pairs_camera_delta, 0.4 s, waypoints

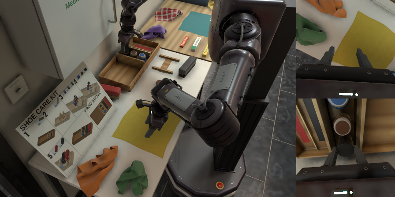R -138 -296 1536, -16 61 78, -42 67 -61, 43. L -1 125 1083, -35 63 70, 2 -74 67, 59. Base. Camera 1781, 0 -67 -74

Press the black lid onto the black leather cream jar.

R: position x=+0 y=+4 z=+4 grip=-10 | L: position x=+0 y=+0 z=+0 | base forward=+0 left=+0 turn_left=+0.0
